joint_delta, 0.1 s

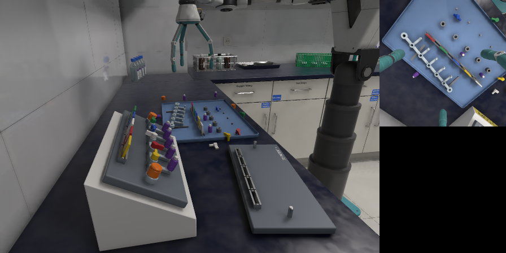R joints 87 34 -81 75 -94 96 124, 605 -133 206, -1 0 -100, -13 99 0, 148, tips 0 -80 200, 70 40 200, -70 40 200. Torso joints 439. Base. Camera 803 729 326, -20 -90 -38, -97 23 -2

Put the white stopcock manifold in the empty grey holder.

R457454481402467436353481t500511500i491494500m509494500 B500500500
